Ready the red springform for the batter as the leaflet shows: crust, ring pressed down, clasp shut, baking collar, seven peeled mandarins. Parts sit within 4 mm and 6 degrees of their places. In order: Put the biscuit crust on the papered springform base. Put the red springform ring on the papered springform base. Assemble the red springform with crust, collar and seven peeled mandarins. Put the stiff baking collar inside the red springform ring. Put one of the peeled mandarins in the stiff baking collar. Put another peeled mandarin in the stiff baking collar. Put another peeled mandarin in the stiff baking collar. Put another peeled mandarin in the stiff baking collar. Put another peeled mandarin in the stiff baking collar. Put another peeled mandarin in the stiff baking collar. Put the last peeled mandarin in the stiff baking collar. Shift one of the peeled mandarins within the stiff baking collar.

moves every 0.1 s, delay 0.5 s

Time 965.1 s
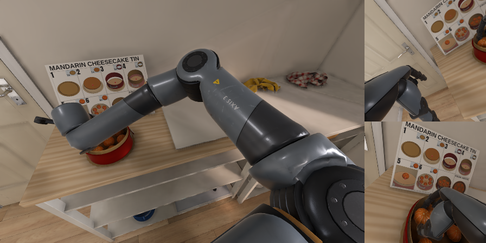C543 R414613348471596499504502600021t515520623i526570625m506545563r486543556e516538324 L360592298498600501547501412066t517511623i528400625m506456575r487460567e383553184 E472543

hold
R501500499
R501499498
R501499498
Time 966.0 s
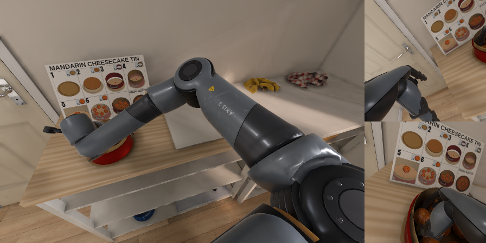C543 R415620347471596500504502600021t516520623i526570625m506545563r486543556e514542324 L360592298498600501547501412066t517511623i528400625m506456575r487460567e383553184 E472543

R500503500t503512498i499488497
Rt501504499i500496499
Rt500499500i500501500
Rt500499500i500501500
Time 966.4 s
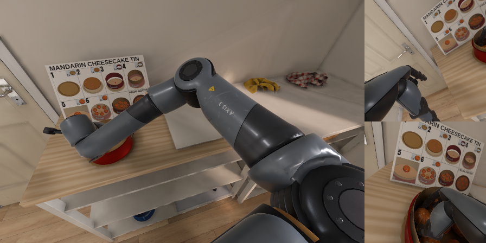C543 R415620347470596500504501600021t516520623i526570625m506545563r486543556e514542324 L360592298498600501547502412066t517511623i528400625m506456575r487460567e383553184 E472543

R500502500t500498500i500501500
Rt500498500i500502500
Rt500498500
Rt500498500
R500498500
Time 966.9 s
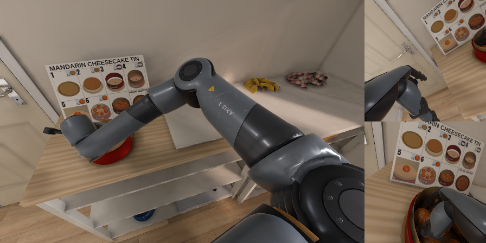C543 R415620347470596500504502600023t516520623i526572625m506545563r486543556e514542324 L360592298498600501547502412066t517511623i528400625m506456575r487460567e383553184 E472543

R500491500
R501482500t500501500i500501500m500499502r500499502
R501472500m500499505r500498504e505483500
R501466499m500498507r500498506e505479499
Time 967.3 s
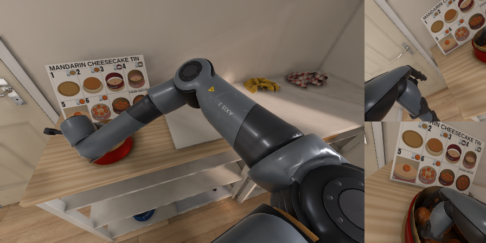C543 R415621347471596499504502600026t516517623i526574625m506545563r486543556e514542324 L360592298498600501547501412066t517511623i528400625m506456575r487460567e383553184 E472543

R500464499t501500501m500499507r500498506e506481499
R499468499m500500506r500499505e504484498
R499477500r500500504
R499484501m500500503
